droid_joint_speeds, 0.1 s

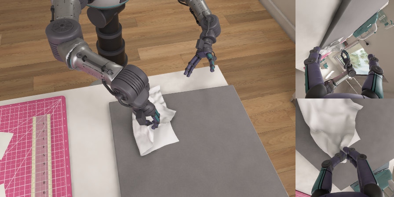R joints 100 56 83 52 -77 -79 -31, 440 -385 937, 28 15 -95, 85 42 32, 0, tips 0 -3 97, 8 2 98, -8 3 98. L joints 73 1 103 46 132 34 -24, 466 -133 921, 23 -93 -29, 74 -3 67, 83, tips 0 50 95, 8 -49 96, -8 -49 96. Torso joints 275. Camera 583 -679 1510, -28 51 -82, 85 52 3

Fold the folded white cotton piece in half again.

[0.06, 0.21, -0.04, 0.20, -0.08, 0.02, -0.27, 0.99, 0.000, 0.000, 0.000, 0.000, 0.000, 0.000, 0.000, 0.000, 0.000, 0.00, 0.00, 0.00, -0.01, 0.00, 0.00, 0.00, 0.00, 0.000, 0.000, 0.000, 0.000, 0.000, 0.000, 0.000, 0.000, 0.000, 0.000]
